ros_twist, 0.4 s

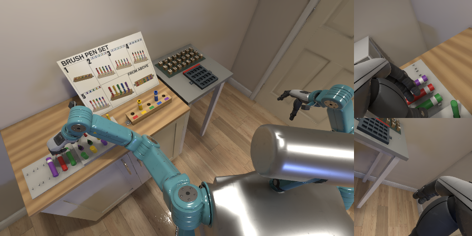R 484 -296 140, 0 0 -100, 100 0 0, 96, tips 15 -12 123, 21 106 124, 4 106 125. L 385 681 99, 28 14 -95, 54 -84 3, 23, tips 16 -28 124, 21 -66 125, 4 -65 125. Base. Camera 53 309 742, 56 -11 -82, -10 -99 6

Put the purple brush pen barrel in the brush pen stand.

right_twist: {linear: {x: 0.000, y: 0.000, z: 0.000}, angular: {x: 0.00, y: 0.00, z: 0.00}}
right_gripper: {position: 0.096}
right_thumb: {thumb_x: 0.000, thumb_y: 0.000, thumb_z: 0.000}
right_index: {index_x: 0.000, index_y: 0.000, index_z: 0.000}
right_middle: {middle_x: 0.000, middle_y: 0.000, middle_z: 0.000}
left_twist: {linear: {x: -0.075, y: 0.189, z: -0.090}, angular: {x: -0.32, y: 0.53, z: 0.02}}
left_gripper: {position: 0.023}
left_thumb: {thumb_x: 0.000, thumb_y: 0.000, thumb_z: 0.000}
left_index: {index_x: 0.000, index_y: 0.000, index_z: 0.000}
left_middle: {middle_x: 0.000, middle_y: 0.000, middle_z: 0.000}
cmd_vel: {linear: {x: 0.000, y: 0.000}, angular: {z: 0.000}}
